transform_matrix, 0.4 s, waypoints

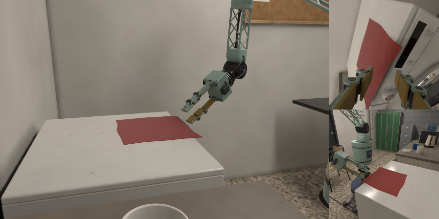R 450 -496 30, 79 35 -50, -44 -24 -87, 55. Camera 834 532 345, -24 -93 -26, -97 25 0
matrix: 0.423 -0.437 0.794 0.450 -0.906 -0.237 0.352 -0.496 0.034 -0.868 -0.496 0.030; gripper: 0.055

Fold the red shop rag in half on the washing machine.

matrix: 0.247 -0.343 0.906 0.466 -0.966 -0.009 0.260 -0.492 -0.081 -0.939 -0.334 0.014
